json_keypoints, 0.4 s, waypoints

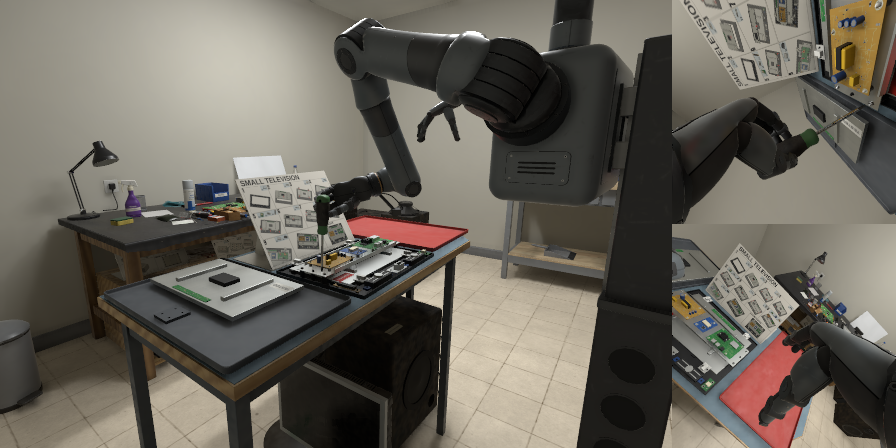R 466 -310 383, 0 0 -100, 96 28 0, 96, tips 17 -13 122, 29 106 123, 6 107 125, -18 107 121. L 518 163 197, -4 95 -31, -100 -1 8, 22, tips 18 -27 123, 25 -65 125, 6 -66 124, -14 -61 120. Base. Camera -131 809 370, 67 -71 -22, -73 -69 -1
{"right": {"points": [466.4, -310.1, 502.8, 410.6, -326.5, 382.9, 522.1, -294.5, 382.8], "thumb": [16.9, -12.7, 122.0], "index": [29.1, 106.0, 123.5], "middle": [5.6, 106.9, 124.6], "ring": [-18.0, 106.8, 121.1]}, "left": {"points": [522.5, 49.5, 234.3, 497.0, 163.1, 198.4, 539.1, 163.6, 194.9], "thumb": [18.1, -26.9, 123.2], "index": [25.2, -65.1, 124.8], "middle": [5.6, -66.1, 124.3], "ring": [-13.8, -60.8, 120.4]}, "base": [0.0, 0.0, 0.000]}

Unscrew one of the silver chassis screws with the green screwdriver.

{"right": {"points": [466.9, -310.0, 503.4, 411.1, -326.4, 383.4, 522.6, -294.4, 383.3], "thumb": [16.8, -12.6, 122.0]}, "left": {"points": [482.9, 55.1, 234.0, 500.5, 169.0, 197.8, 527.2, 160.7, 195.5], "thumb": [22.0, -61.1, 109.1], "index": [24.2, -45.1, 117.8], "middle": [5.6, -52.3, 118.5], "ring": [-13.8, -58.8, 120.4]}}
